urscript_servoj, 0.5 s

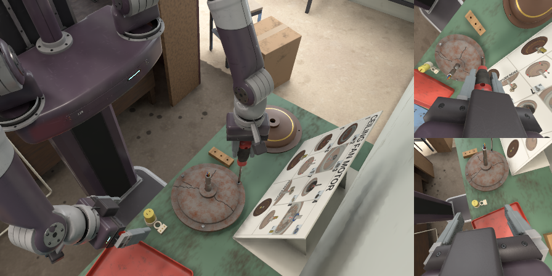R joints 22 14 59 88 51 45 -154, 368 -183 206, 4 58 -82, 100 -7 0, 94. L joints -9 31 33 86 0 29 137, 461 127 200, 1 0 -100, 78 63 0, 33. Torso joints 864. Base. Camera 676 -288 865, -38 47 -80, 78 63 0
servoj([0.3871, 0.2437, 1.0350, 1.5272, 0.8961, 0.7773, -2.6820]) # right
rq_move(0) # right
servoj([-0.1502, 0.5373, 0.5795, 1.5066, 0.0006, 0.5107, 2.3973]) # left
rq_move(165) # left
set_torso([0.864])
set_base([0.000, 0.000, 0.0000])

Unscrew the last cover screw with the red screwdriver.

servoj([0.3877, 0.2424, 1.0351, 1.5283, 0.8960, 0.7775, -2.6825]) # right
servoj([-0.1538, 0.5304, 0.5770, 1.5108, 0.0065, 0.5189, 2.6772]) # left
rq_move(192) # left
